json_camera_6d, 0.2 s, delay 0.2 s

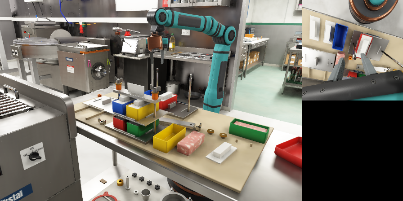R 32 -209 1171, 1 94 34, 99 5 -15, 44. Base. Camera 465, 1 -94 -34
{"arm": {"position": [0.032, -0.209, 1.171], "rotation": [0.153, -0.337, 0.929, 0.988, 0.047, -0.146], "gripper": 0.044}, "base": [0.000, 0.000, 0.000]}

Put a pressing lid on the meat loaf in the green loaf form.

{"arm": {"position": [-0.033, -0.172, 1.256], "rotation": [0.344, -0.326, 0.880, 0.939, 0.123, -0.321], "gripper": 0.044}, "base": [0.000, 0.000, 0.000]}
